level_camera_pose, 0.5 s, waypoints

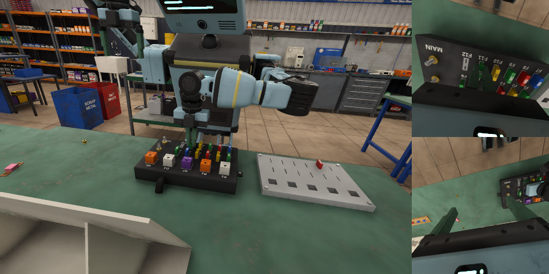R -272 36 673, 0 100 0, 99 0 -17, 110. L -34 308 574, 0 100 0, 99 0 -17, 8. Base. Camera 371, 2 44 90, 100 -6 0
R432509418500600500599500483110 L491577394500600500599500483008 B500500500

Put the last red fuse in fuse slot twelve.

L491576394500600500599500484021
